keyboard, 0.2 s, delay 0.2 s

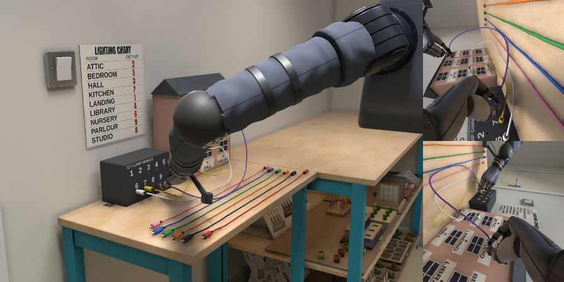R 26 209 1436, -67 58 47, -58 0 -82, 1, tips 15 35 124, 16 57 126, 7 44 67, -10 42 59, -21 40 54. L -130 376 1196, -68 57 47, -51 9 -85, 1, tips 16 -36 124, 16 -59 126, 7 -44 67, -10 -42 59, -21 -41 54. Base. Camera 1199, 0 21 98, 100 1 0

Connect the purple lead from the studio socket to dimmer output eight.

R> a5 w1 q1 x1 L> a3 f2 w3 x1
